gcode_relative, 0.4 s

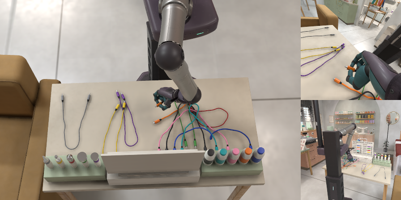R 316 -128 896, 14 -34 -93, -92 -38 0, 2, tips 18 35 106, 18 57 108, 6 45 62, -10 43 55, -22 43 50. Base. Camera 1097 -319 2581, -44 8 -90, 22 98 -1

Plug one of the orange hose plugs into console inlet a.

G91 G1 X1.0 Y68.5 Z88.3 A0.1 B-0.2 C5.3 S0.5
M100 (thumb) 0.3 7.1 -4.2
M100 (index) 1.1 -6.3 -5.2
M100 (middle) 0.0 0.0 1.1
M100 (little) 0.6 -1.0 1.2
